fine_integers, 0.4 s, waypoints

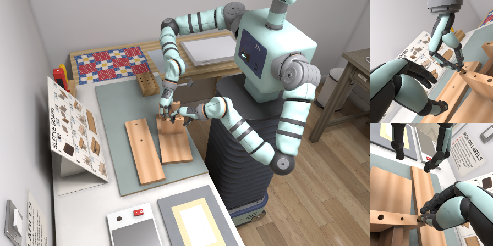R 435 -6 1014, 0 0 -100, 71 70 0, 0, tips 13 34 104, 21 44 106, 6 44 105. L 408 81 1042, 26 -25 -93, -83 44 -35, 36, tips 13 -15 105, 18 -64 106, 4 -64 105. Base. Camera 721 860 1867, -28 -65 -70, -93 35 5
43527,-604,101364,-12101,-28975,0,0,1307,3411,10372,2089,4363,10565,569,4361,10458,40778,8128,104194,-15146,25847,-5438,3609,1279,-1501,10474,1811,-6357,10558,358,-6383,10541,0,0,0

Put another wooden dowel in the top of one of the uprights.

43859,-828,101152,-11972,-29014,115,0,1358,3991,10177,1935,3957,10387,548,4112,10339,40794,8082,104195,-15141,25849,-5467,3651,1251,-1426,10480,1812,-6346,10556,344,-6444,10569,13,44,-15
